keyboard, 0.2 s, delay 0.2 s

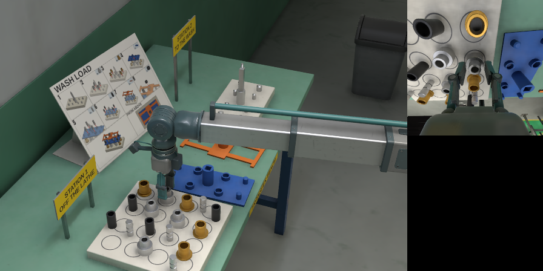R -106 1096 1240, 0 100 0, 36 0 93, 40. Base. Camera 1138, 0 59 81, 100 0 0

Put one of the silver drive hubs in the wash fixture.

> x39
